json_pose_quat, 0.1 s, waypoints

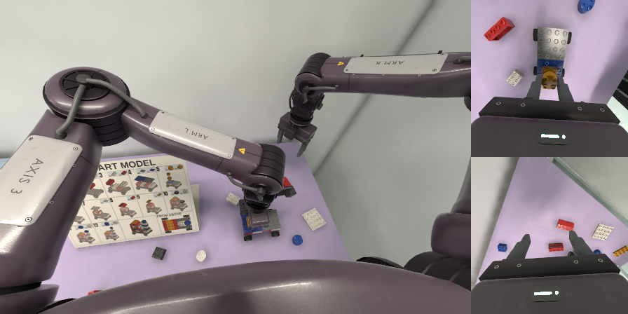R 521 -257 171, 0 0 -100, -79 -61 0, 80. L 300 -85 110, 0 0 -100, -100 -2 0, 30. Base. Camera 130 -11 661, 60 -7 -80, -12 -99 0
{"right": {"position": [0.521, -0.257, 0.171], "rotation": [0.002, 0.897, -0.442, 0.000], "gripper": 0.080}, "left": {"position": [0.300, -0.085, 0.110], "rotation": [0.000, 0.713, -0.701, -0.001], "gripper": 0.030}, "base": [0.000, 0.000, 0.000]}

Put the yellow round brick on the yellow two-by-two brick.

{"right": {"position": [0.521, -0.258, 0.171], "rotation": [0.001, 0.896, -0.445, 0.000]}, "left": {"position": [0.300, -0.085, 0.099], "rotation": [0.003, 0.716, -0.698, 0.001], "gripper": 0.018}, "base": [0.000, 0.000, -0.001]}
